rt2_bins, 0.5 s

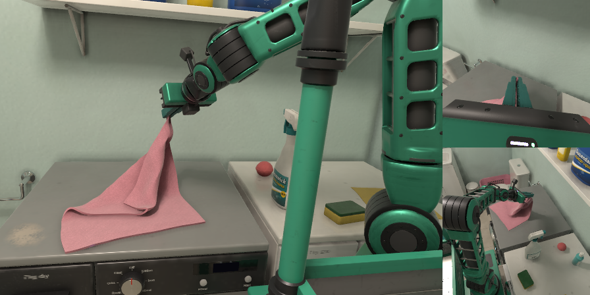R 702 362 1089, 83 30 -48, 35 -94 0, 5. Camera -219 408 1266, 94 -21 -28, -20 -98 7

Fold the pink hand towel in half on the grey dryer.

0 132 129 125 129 131 125 248
